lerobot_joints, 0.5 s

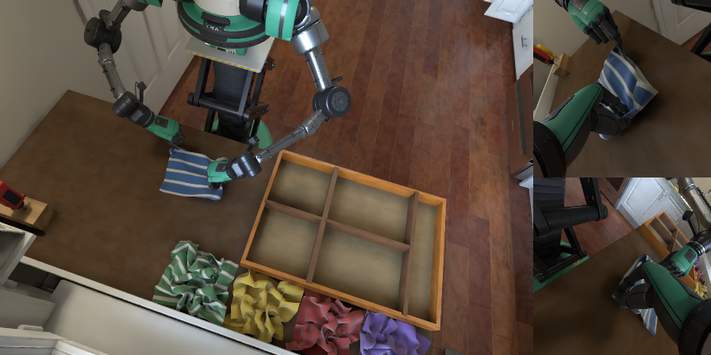R joints 28 42 -44 110 78 -77 -62, 349 -84 791, -1 0 -100, -26 97 0, 0, tips 13 47 123, 22 45 124, 6 58 125, -10 43 56, -22 42 51. L joints 35 44 -48 95 82 -66 -61, 427 126 759, -1 0 -100, 0 100 0, 0, tips 17 -36 125, 23 -52 126, 7 -50 126, -13 -49 122, -28 -51 109. Torso joints 265. Base. Camera 901 366 1764, -47 -8 -88, -30 95 7
{"right_j1.pos": 28.3, "right_j2.pos": 42.0, "right_j3.pos": -44.2, "right_j4.pos": 109.7, "right_j5.pos": 77.7, "right_j6.pos": -76.5, "right_j7.pos": -61.7, "right_grip.pos": 0, "right_thumb_x.pos": 12.8, "right_thumb_y.pos": 46.5, "right_thumb_z.pos": 123.0, "right_index_x.pos": 22.3, "right_index_y.pos": 45.1, "right_index_z.pos": 123.9, "right_middle_x.pos": 6.3, "right_middle_y.pos": 57.9, "right_middle_z.pos": 124.9, "right_ring_x.pos": -9.9, "right_ring_y.pos": 42.8, "right_ring_z.pos": 55.9, "right_little_x.pos": -22.0, "right_little_y.pos": 41.7, "right_little_z.pos": 50.8, "left_j1.pos": 35.1, "left_j2.pos": 43.5, "left_j3.pos": -48.1, "left_j4.pos": 94.5, "left_j5.pos": 82.4, "left_j6.pos": -65.7, "left_j7.pos": -61.4, "left_grip.pos": 0, "left_thumb_x.pos": 17.0, "left_thumb_y.pos": -36.3, "left_thumb_z.pos": 124.6, "left_index_x.pos": 23.5, "left_index_y.pos": -52.1, "left_index_z.pos": 126.2, "left_middle_x.pos": 6.9, "left_middle_y.pos": -50.4, "left_middle_z.pos": 126.2, "left_ring_x.pos": -12.8, "left_ring_y.pos": -48.7, "left_ring_z.pos": 122.0, "left_little_x.pos": -28.1, "left_little_y.pos": -50.6, "left_little_z.pos": 109.4, "t1.pos": 265.0, "forward.pos": 0.0, "left.pos": 0.0, "turn_left.pos": 0.0}

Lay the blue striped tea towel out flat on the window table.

{"right_j1.pos": 28.3, "right_j2.pos": 42.1, "right_j3.pos": -44.2, "right_j4.pos": 109.8, "right_j5.pos": 77.7, "right_j6.pos": -76.5, "right_j7.pos": -61.6, "right_grip.pos": 0, "right_thumb_x.pos": 18.8, "right_thumb_y.pos": 74.0, "right_thumb_z.pos": 107.7, "right_index_x.pos": 18.2, "right_index_y.pos": 32.2, "right_index_z.pos": 117.2, "right_middle_x.pos": 5.2, "right_middle_y.pos": 42.9, "right_middle_z.pos": 117.5, "right_ring_x.pos": -10.0, "right_ring_y.pos": 42.2, "right_ring_z.pos": 56.2, "right_little_x.pos": -21.4, "right_little_y.pos": 41.1, "right_little_z.pos": 51.4, "left_j1.pos": 35.1, "left_j2.pos": 43.5, "left_j3.pos": -48.1, "left_j4.pos": 94.5, "left_j5.pos": 82.4, "left_j6.pos": -65.7, "left_j7.pos": -61.5, "left_grip.pos": 43, "left_thumb_x.pos": 15.1, "left_thumb_y.pos": -18.7, "left_thumb_z.pos": 124.5, "left_index_x.pos": 20.9, "left_index_y.pos": -74.7, "left_index_z.pos": 125.5, "left_middle_x.pos": 4.1, "left_middle_y.pos": -74.6, "left_middle_z.pos": 124.8, "left_ring_x.pos": -12.6, "left_ring_y.pos": -74.4, "left_ring_z.pos": 121.3, "left_little_x.pos": -28.0, "left_little_y.pos": -76.7, "left_little_z.pos": 109.2, "t1.pos": 265.0, "forward.pos": 0.0, "left.pos": 0.0, "turn_left.pos": 0.0}
